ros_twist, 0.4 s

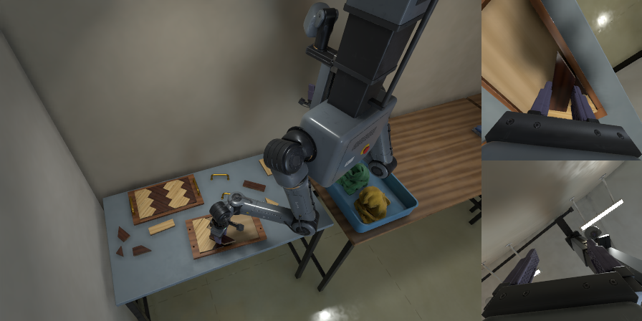R 267 -229 557, 17 13 98, -8 99 -12, 94. L 174 405 51, 0 0 -100, -38 93 0, 38. Camera -336 798 1305, 48 -46 -75, -66 -75 4

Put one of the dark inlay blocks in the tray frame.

right_twist: {linear: {x: 0.000, y: 0.000, z: 0.000}, angular: {x: 0.00, y: 0.00, z: 0.00}}
right_gripper: {position: 0.094}
left_twist: {linear: {x: -0.001, y: -0.001, z: -0.007}, angular: {x: 0.00, y: 0.00, z: 0.00}}
left_gripper: {position: 0.035}
